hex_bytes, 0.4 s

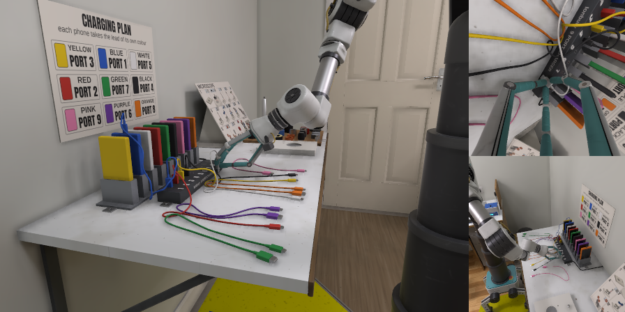R -45 249 886, -75 62 24, -59 -79 19, 9, tips 0 -6 200, 12 7 200, -11 3 199. Base. Camera 286, 0 25 97, 100 2 0

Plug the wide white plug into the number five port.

7FD817812800800800FFF8007F18008327E28077B9859835800800800
